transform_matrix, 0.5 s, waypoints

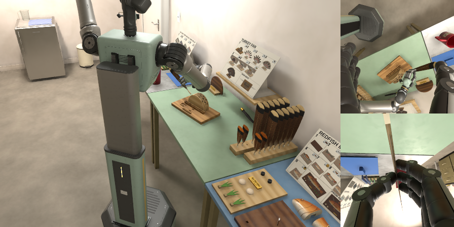R 697 -110 146, 39 59 -71, -82 57 3, 0, tips 0 -9 145, 23 5 146, 0 6 147, -23 8 146. L 479 200 563, 0 0 -100, 99 16 0, 126, tips 0 76 145, 23 -74 147, 0 -74 147, -23 -74 147. Base. Camera -1193 -636 1120, 80 26 -54, 32 -95 1
right matrix: -0.425 -0.819 0.386 0.697 -0.567 0.573 0.591 -0.110 -0.705 0.032 -0.708 0.146; gripper: 0.000; thumb: 0.000 -0.009 0.145; index: 0.023 0.005 0.146; middle: 0.000 0.006 0.147; ring: -0.023 0.008 0.146
left matrix: -0.159 0.987 -0.004 0.479 0.987 0.159 -0.004 0.200 -0.003 -0.004 -1.000 0.563; gripper: 0.126; thumb: 0.000 0.076 0.145; index: 0.023 -0.074 0.147; middle: 0.000 -0.074 0.147; ring: -0.023 -0.074 0.147
base: 0.000 0.000 0.000

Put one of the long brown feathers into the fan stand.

right matrix: -0.420 -0.827 0.373 0.697 -0.582 0.561 0.589 -0.114 -0.696 0.030 -0.717 0.144; thumb: 0.000 0.000 0.141; index: 0.023 0.002 0.145; middle: 0.000 -0.002 0.143; ring: -0.023 0.005 0.145
left matrix: -0.159 0.987 -0.004 0.479 0.987 0.159 -0.004 0.200 -0.003 -0.005 -1.000 0.563
